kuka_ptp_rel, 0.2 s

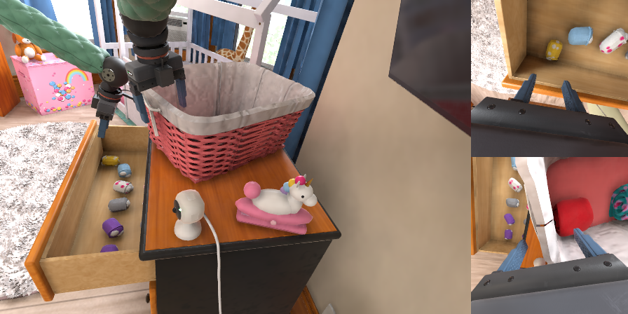R joints -48 140 42 112 102 -60 -17, 766 -247 958, 19 -5 -98, 95 -25 20, 92. L joints 97 23 -115 88 101 -83 16, 800 69 755, -19 20 -96, -72 -70 -1, 52. Torso joints 555. Camera 356 -655 1231, 75 36 -56, 52 -84 15

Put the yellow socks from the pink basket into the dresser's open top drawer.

R: PTP_REL {A1 1.75, A2 -0.34, A3 0.70, A4 0.41, A5 1.53, A6 -1.62, A7 -0.52}
L: PTP_REL {A1 2.51, A2 2.08, A3 1.30, A4 2.95, A5 1.15, A6 -2.25, A7 0.61}
SET_torso({t1 2.5})
